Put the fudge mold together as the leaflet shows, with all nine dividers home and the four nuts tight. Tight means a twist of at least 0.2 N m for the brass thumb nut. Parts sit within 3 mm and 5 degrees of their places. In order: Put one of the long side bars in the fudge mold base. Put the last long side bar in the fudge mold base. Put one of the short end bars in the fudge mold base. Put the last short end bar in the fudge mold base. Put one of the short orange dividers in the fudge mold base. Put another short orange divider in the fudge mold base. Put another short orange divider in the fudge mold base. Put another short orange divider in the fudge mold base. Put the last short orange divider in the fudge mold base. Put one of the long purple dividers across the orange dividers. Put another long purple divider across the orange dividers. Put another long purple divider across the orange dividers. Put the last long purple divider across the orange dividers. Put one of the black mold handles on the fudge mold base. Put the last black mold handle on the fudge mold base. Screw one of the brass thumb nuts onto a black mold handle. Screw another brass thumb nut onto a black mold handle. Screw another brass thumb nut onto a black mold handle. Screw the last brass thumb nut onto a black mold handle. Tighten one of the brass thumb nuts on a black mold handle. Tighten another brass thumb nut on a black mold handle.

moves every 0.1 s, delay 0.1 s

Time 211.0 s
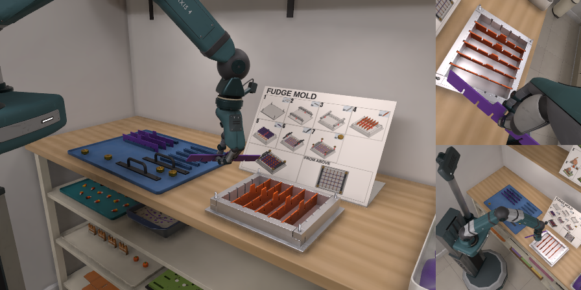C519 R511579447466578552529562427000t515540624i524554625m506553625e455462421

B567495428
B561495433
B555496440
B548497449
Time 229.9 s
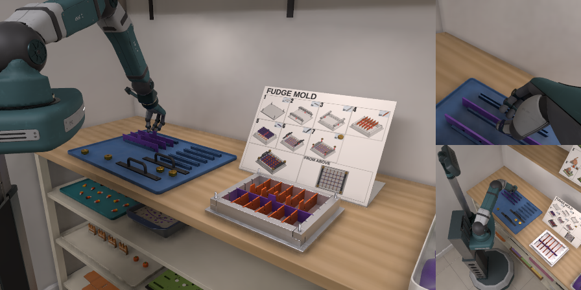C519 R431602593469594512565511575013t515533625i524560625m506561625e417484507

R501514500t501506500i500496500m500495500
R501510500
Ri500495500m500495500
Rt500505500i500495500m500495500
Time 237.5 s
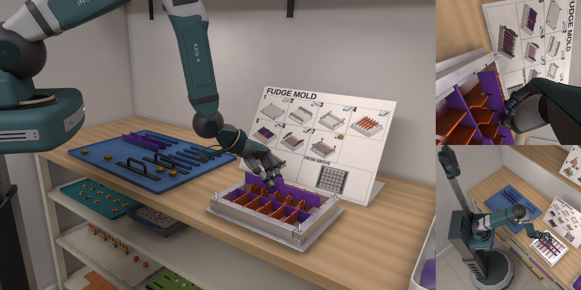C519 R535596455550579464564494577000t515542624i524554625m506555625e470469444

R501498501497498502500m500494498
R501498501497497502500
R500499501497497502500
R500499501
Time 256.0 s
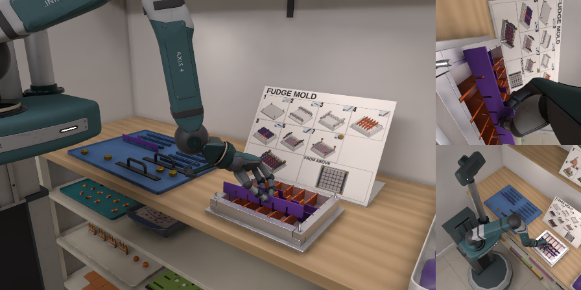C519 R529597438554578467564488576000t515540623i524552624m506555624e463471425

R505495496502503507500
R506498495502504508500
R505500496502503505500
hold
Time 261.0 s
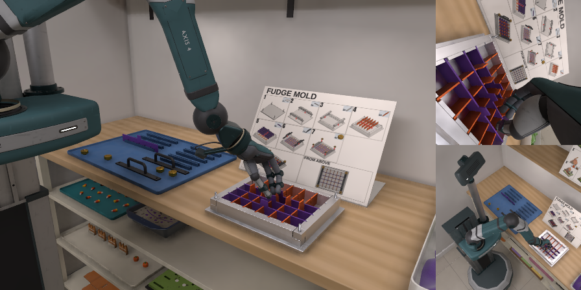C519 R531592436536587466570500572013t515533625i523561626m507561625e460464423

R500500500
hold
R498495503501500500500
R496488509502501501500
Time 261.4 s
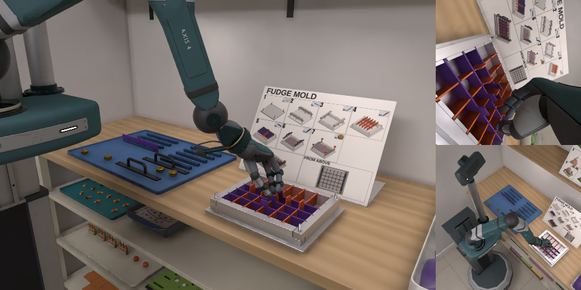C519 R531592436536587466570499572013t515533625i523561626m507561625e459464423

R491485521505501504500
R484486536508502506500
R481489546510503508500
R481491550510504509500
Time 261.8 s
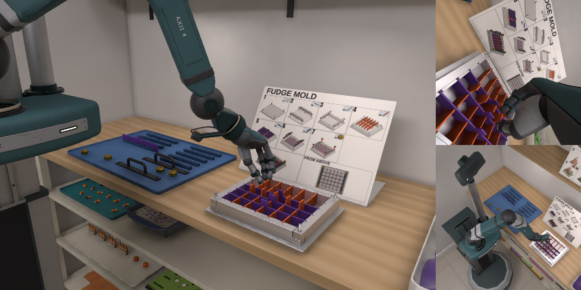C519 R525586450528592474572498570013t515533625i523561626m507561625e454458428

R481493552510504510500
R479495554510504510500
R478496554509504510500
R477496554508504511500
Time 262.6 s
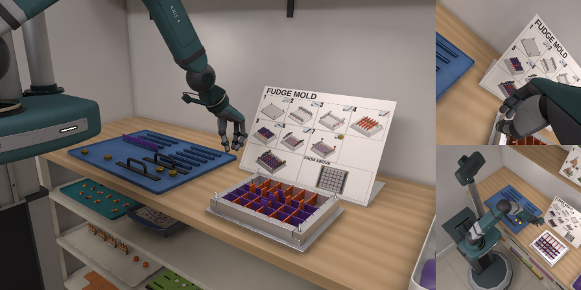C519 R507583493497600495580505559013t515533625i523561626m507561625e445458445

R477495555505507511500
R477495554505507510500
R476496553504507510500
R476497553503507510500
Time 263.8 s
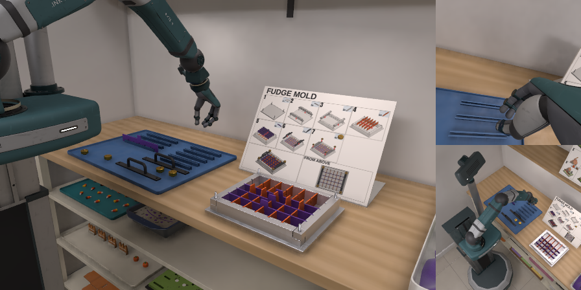C519 R485579542465593510587528540013t515533625i523561626m507561625e436469466

hold
B500500504
B500500515
B500500531
R498500501 B500500547
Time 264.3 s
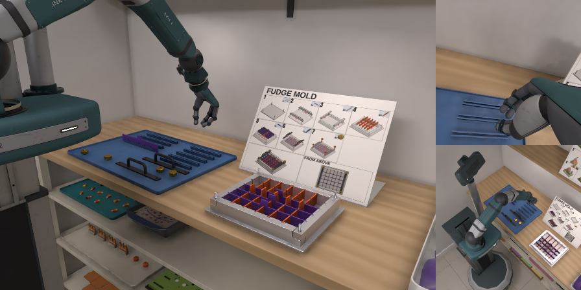C519 R482579545465593510586528542013t515533625i523561626m507561625e434469469

B500500559
B500500568
R500499500 B500500572
B500500571
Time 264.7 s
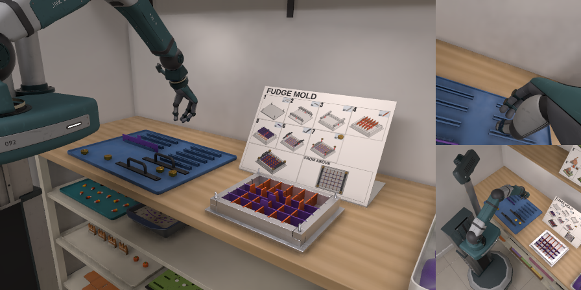C519 R457579561464593503577528557013t515533625i523561626m507561625e423469478

B500500567
R500500499 B500500558
B500500546
B500500530
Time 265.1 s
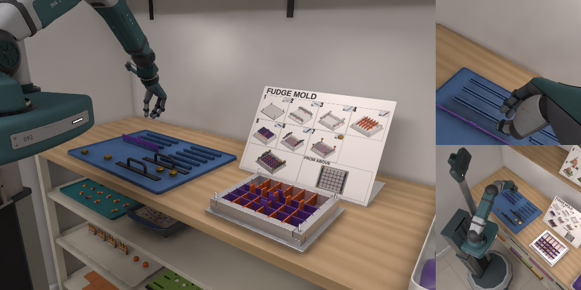C519 R429579573464593496566528570013t515533625i523561626m507561625e412469485

R501499499 B500500514
R502500499
hold
R500500500
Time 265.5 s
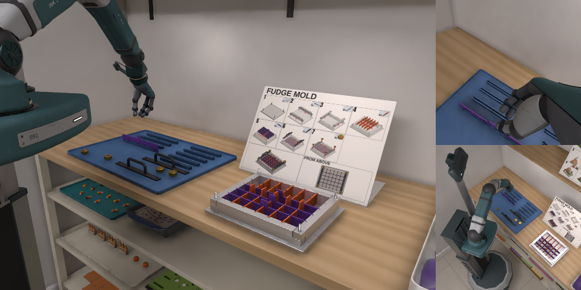C519 R423579575464593495563528572013t515533625i523561626m507561625e410469485

hold
hold
hold
R499503500
R497509500t500499500m500501501
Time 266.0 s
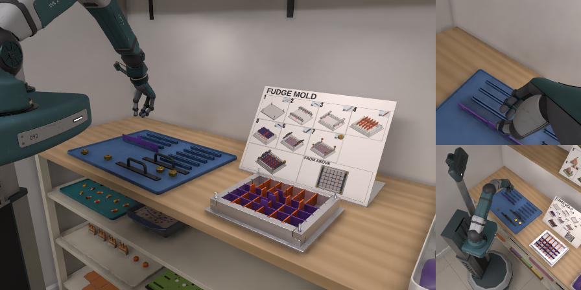C519 R424579575464593495563528572013t515533625i523561626m507561625e410470486

R496522501500499500500
R497532501
R498528501
R499517500
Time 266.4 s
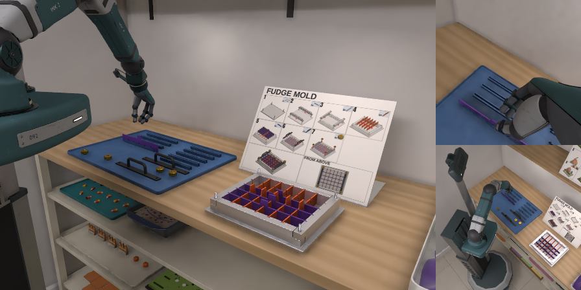C519 R422589575464593495562528573014t515532625i523561626m507562626e410476489

R500507499
hold
hold
R500507500
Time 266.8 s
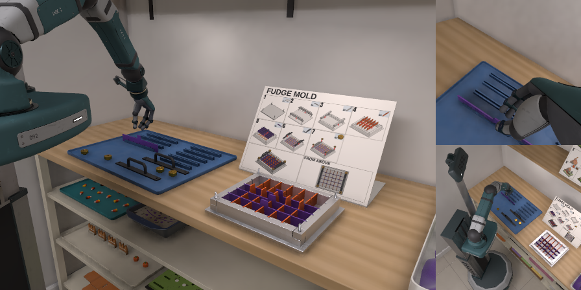C519 R422592575464593495562528573014t515532625i523561626m507562626e411477490

R499514500
R499517500
R500516500
R500516499
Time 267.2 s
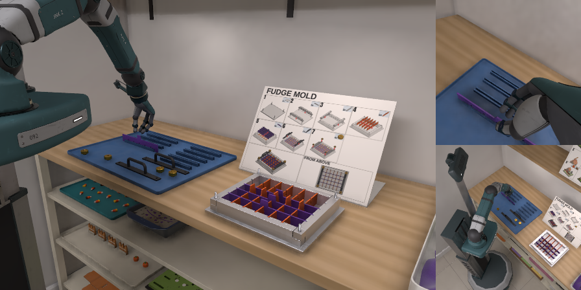C519 R422597576464593495562528573014t515532625i523561626m507562626e411482491

R500514500
R501514500
R501512500t500507500i500494500m500494500
R500508499
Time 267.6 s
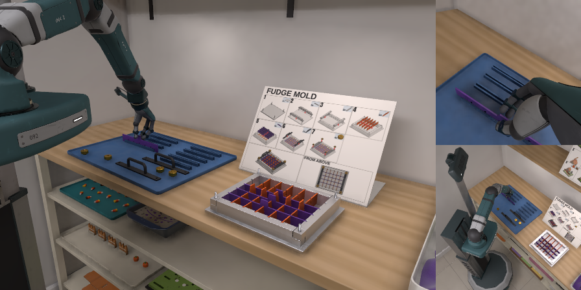C519 R422603576464593495562528573014t515532625i523561626m507562626e411486493

R500503500i500494500m500494500
R500500500t500506499i500493499m500493499
Rt500503499i500498499m499498499
R500499500t501508497i499497498m499496498
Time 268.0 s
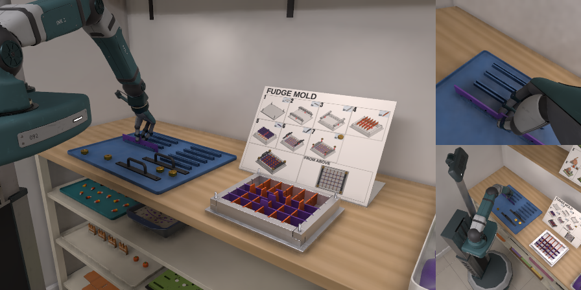C519 R422605576464593495562528573001t515538625i524554626m507555626e411487493

Rt502513495i499496498m499495497
Rt502514495i499494498m499494497
hold
R500499499t501511496
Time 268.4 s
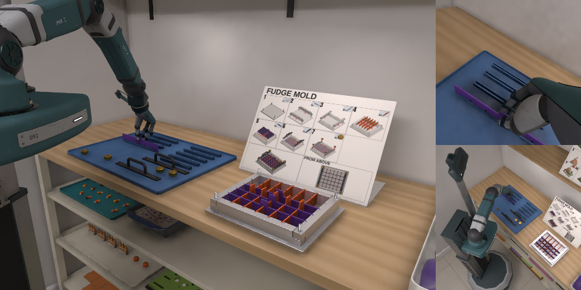C519 R422605576464593495562528573000t515540624i524554625m506555626e411487493

R499494499
R499488499
R499481499
R500476498
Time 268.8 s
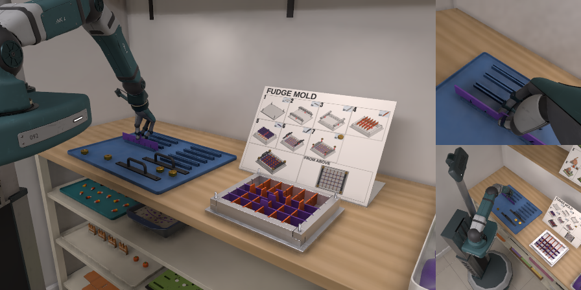C519 R422601576464593495562528573000t515540624i524554625m506554625e411483492

R500470499
R500469499
R500479500
R500492500
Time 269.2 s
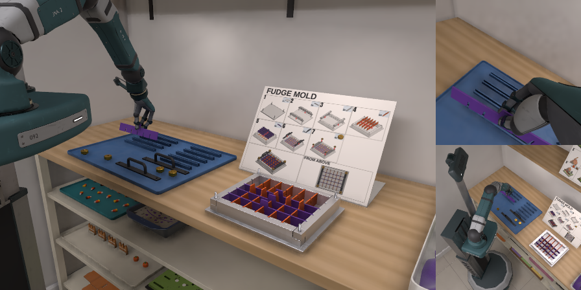C519 R422590575464593495563528573000t515541624i524554625m506554625e410476489

R500499500
Ri498493497m500494497
R500499498
R506494494501499499500
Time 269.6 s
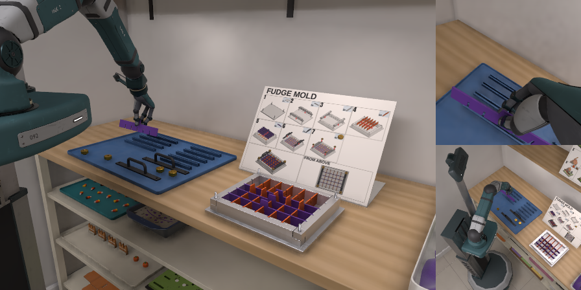C519 R422589575464593495562528573000t515541624i524553625m506554625e410475489

R514490487501497497500
R525488475502496495500
R534489465503495493500
R539490459503495492500
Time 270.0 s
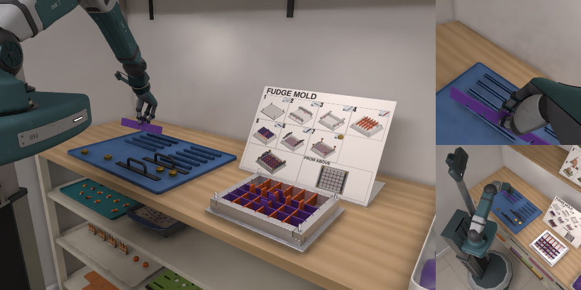C519 R430585568470595496561523576000t515541624i524553625m506554625e414467483

R540492458502495491500
R541493460502495491500
R541494461502496490500
R542494461501496490500
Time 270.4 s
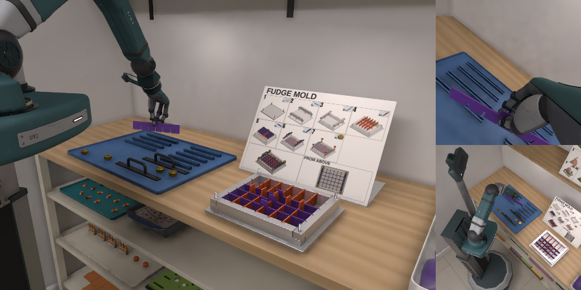C519 R447582551483598498557512581000t515541624i524553625m506554625e421458474

R541493460500497490500
R541493460500497490500
R540494460500498489500
R540495459499498489500
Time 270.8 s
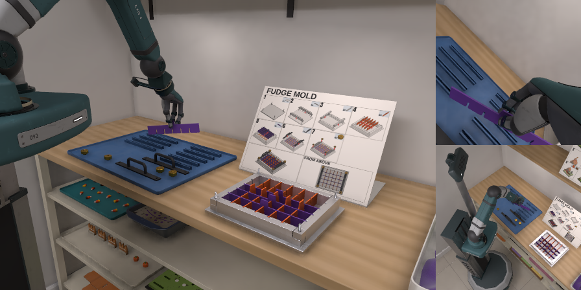C519 R464579535497600499555502584000t515540624i524553625m506554625e427453466

R540494458498498489500
R541494457498499489500
R542494457497499488500
R543495458497499488500
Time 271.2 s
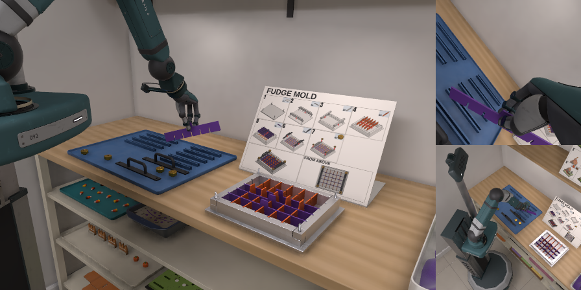C519 R481577518513599497553495585000t515540624i524553625m506554625e433450457

R544496459496499488500
R543496459495500488500
R541495459495500489500
R540495459494500489500
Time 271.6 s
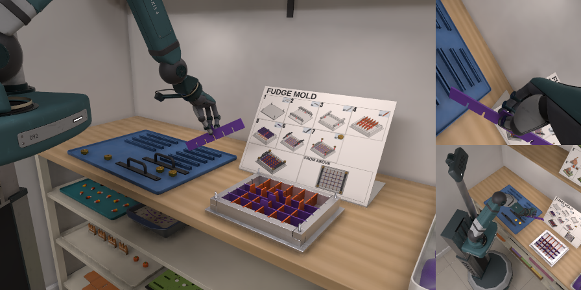C519 R499575501530595492550491586000t515540624i524553625m506554625e439450450

R540495459494500488500
R540495460493500488500
R539495461493500489500
R536496464493500490500
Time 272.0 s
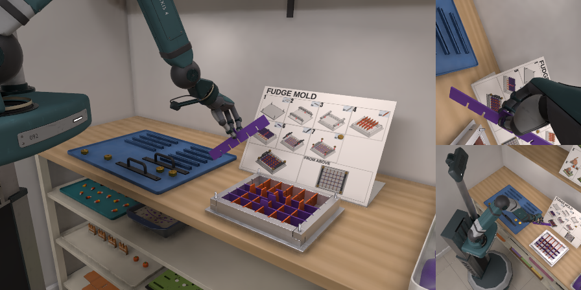C519 R516573485545588484549491587000t515540624i524553625m506554625e445451443

R532498468493500491500
R521504478495500494500
R511507488
R504505495
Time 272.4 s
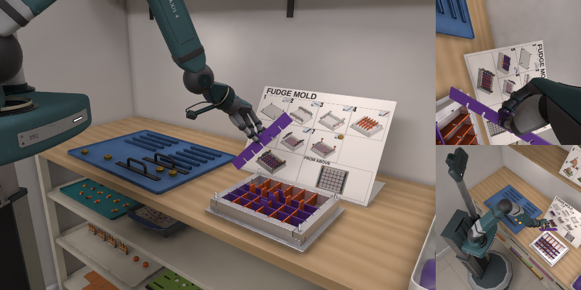C519 R527573474554581477548493588000t515540624i524553625m506554625e449453440

hold
hold
R500500499
R501501499
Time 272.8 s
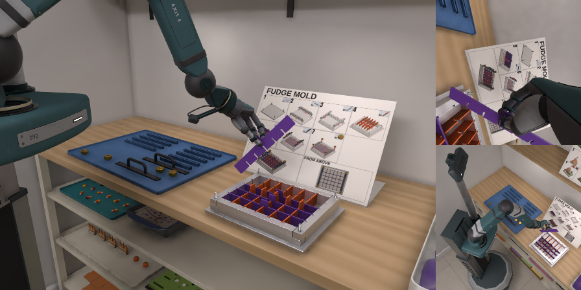C519 R527574473554581477548493587000t515540624i524553625m506554625e450454440

R503507497501502500500
R506514495502503500500
R508517494502503500500
R509515493501503500500
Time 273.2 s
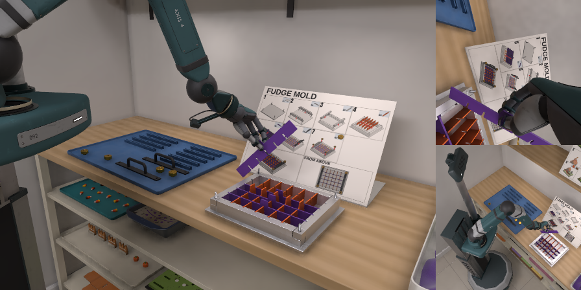C519 R530579472553582477551491586000t515540624i524553625m506554625e453457441

R510512492
R511511491500502499500
R512511490500502500500
R512510490500503500500
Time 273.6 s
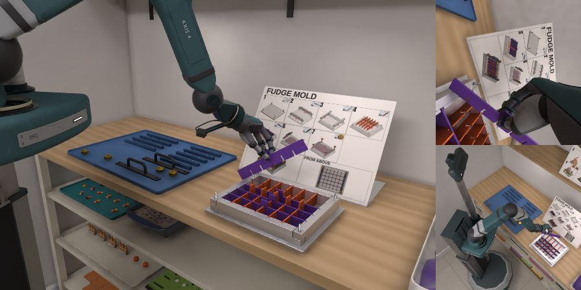C519 R534583468552582475554491584000t515540624i524553625m506554625e457462440

R512510490
R511511490500502500500
R511512490500502500500
R510512490500502500500
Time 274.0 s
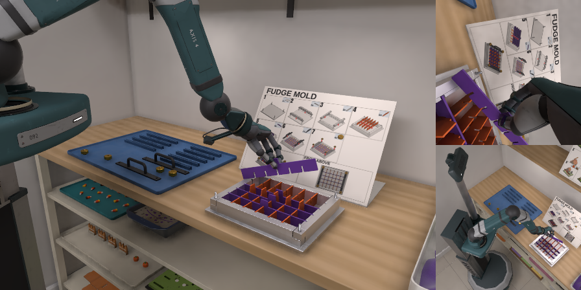C519 R539588464551582473557491582000t515540624i524553625m506554625e461467439

R508513491500502499500
R507513492
R506513494500501500500
R505513495500501500500
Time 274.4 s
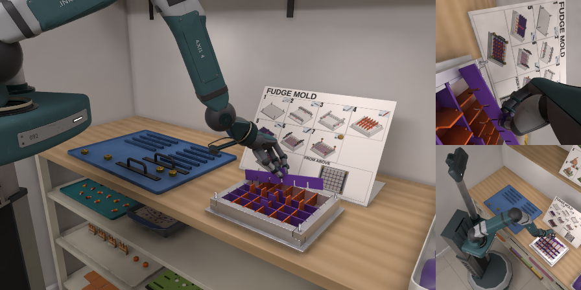C519 R542594461551582472559491581000t515540624i524552625m506554625e464472438

R503508497
hold
R501496498501502502500
R503494497502503504500
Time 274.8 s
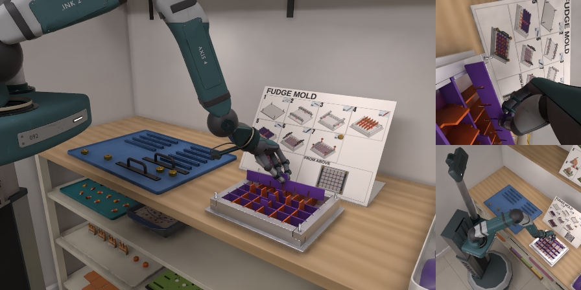C519 R543595460549582472560491580000t514540624i524552625m506554625e465473438

R506495496503505505500
R507499495504506506500
R505500496503504504500
R502500498501502502500
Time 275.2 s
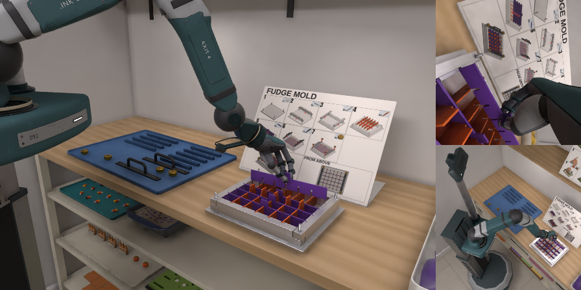C519 R545594459541587473566492575000t514540624i524553625m506554625e465472436

hold
hold
R500500501499500501500
R501500501499499503500
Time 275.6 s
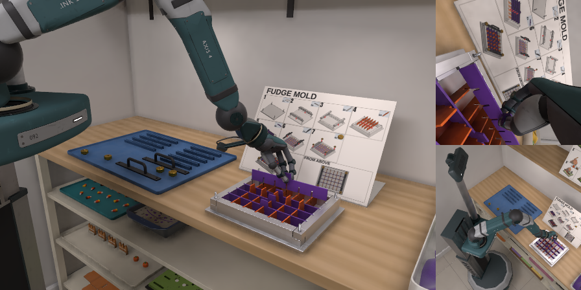C519 R545594459540587472566493575000t514540624i524553625m506554625e465472436

R501499502499500504500
R501499501499500503500
R501499501499500502500
R500500500
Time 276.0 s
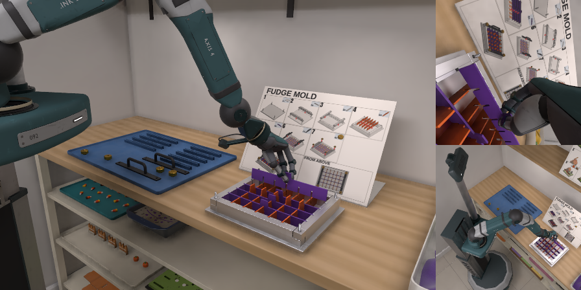C519 R545594459537588471566497575000t514540624i524553625m506554625e465472436

hold
hold
R500503500
R500506500
R500507500
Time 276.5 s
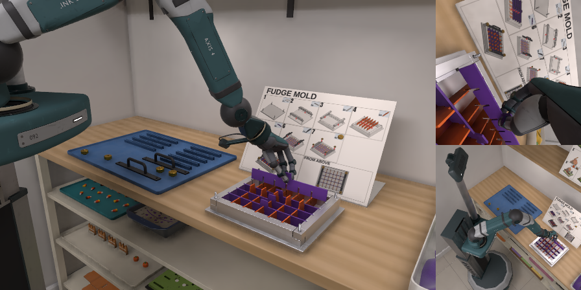C519 R545595460536589471566497575000t514540624i524553625m506554625e466473437

R500506500
R500504500
R500501500
hold
